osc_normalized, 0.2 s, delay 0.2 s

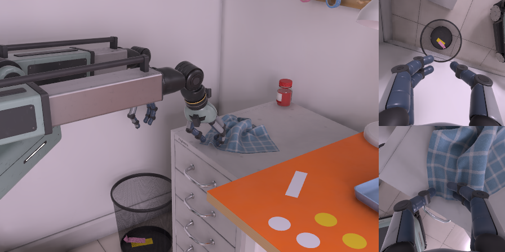R 529 439 679, 17 39 -91, 98 -15 12, 26, tips 0 -20 145, 12 17 146, -12 29 146. L 250 682 593, 0 1 -100, -51 -86 0, 31, tips 0 25 145, 12 -23 146, -12 -23 146. Camera 700 -689 1271, -18 88 -44, 98 20 0

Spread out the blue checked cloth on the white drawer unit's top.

[0.000, 0.000, 0.000, 0.000, 0.000, 0.000, 1.00, 0.000, 0.029, -0.008, 0.000, -0.030, -0.007, 0.000, -0.033, -0.009, 0.219, -0.026, 0.234, 0.001, 0.001, 0.175, 0.50, 0.000, 0.000, 0.000, 0.000, 0.000, 0.000, 0.000, 0.000, 0.000]
